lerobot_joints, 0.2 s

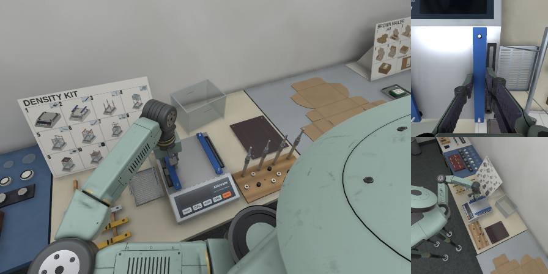R joints -64 100 73 125 72 97 131, 601 0 910, 1 -1 -100, 24 97 0, 21. Torso joints 605. Base. Camera 207 156 1542, 51 -40 -76, -60 -80 1
{"j1.pos": -64.4, "j2.pos": 100.2, "j3.pos": 73.2, "j4.pos": 124.8, "j5.pos": 72.0, "j6.pos": 97.1, "j7.pos": 131.0, "grip.pos": 18, "t1.pos": 604.5, "forward.pos": 0.0, "left.pos": 0.0, "turn_left.pos": 0.0}

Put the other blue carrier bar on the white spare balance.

{"j1.pos": -64.4, "j2.pos": 100.1, "j3.pos": 73.4, "j4.pos": 124.9, "j5.pos": 72.2, "j6.pos": 97.0, "j7.pos": 130.9, "grip.pos": 31, "t1.pos": 604.4, "forward.pos": -0.2, "left.pos": 0.0, "turn_left.pos": 0.0}
